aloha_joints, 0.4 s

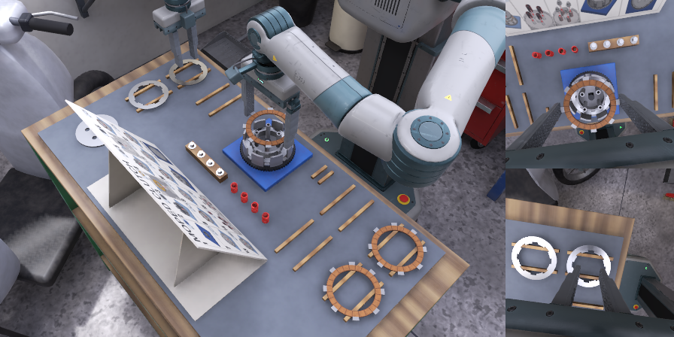R joints 77 67 -85 129 -99 88 -28, 455 -340 71, 0 0 -100, -100 0 0, 40. L joints 83 22 -83 116 86 -98 94, 490 30 125, 0 1 -100, 0 -100 -1, 121. Torso joints 729. Camera 976 531 909, -39 -45 -81, -75 66 -1
[1.441, 0.377, -1.440, 2.032, 1.497, -1.702, 1.647, 0.95, 1.342, 1.163, -1.487, 2.250, -1.726, 1.527, -0.488, 0.31, 0.729]

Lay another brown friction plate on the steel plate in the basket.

[1.402, 0.370, -1.466, 2.027, 1.447, -1.677, 1.645, 0.94, 1.342, 1.163, -1.487, 2.250, -1.726, 1.527, -0.488, 0.31, 0.729]
